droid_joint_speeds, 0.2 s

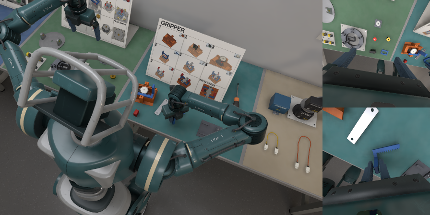R joints 103 48 -115 129 -93 73 33, 339 -172 46, 0 0 -100, 72 -69 0, 18. L joints 117 56 -93 94 -72 109 -138, 444 302 282, -1 0 -100, 1 -100 0, 110. Torso joints 329. Base. Camera -153 -279 1040, 46 16 -87, 40 -92 4

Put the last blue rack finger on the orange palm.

[0.00, 0.00, 0.00, 0.00, 0.00, 0.00, 0.00, 1.00, 0.00, 0.00, 0.00, 0.00, 0.00, 0.00, 0.00, 0.00, 0.000, 0.000, 0.000, 0.00]
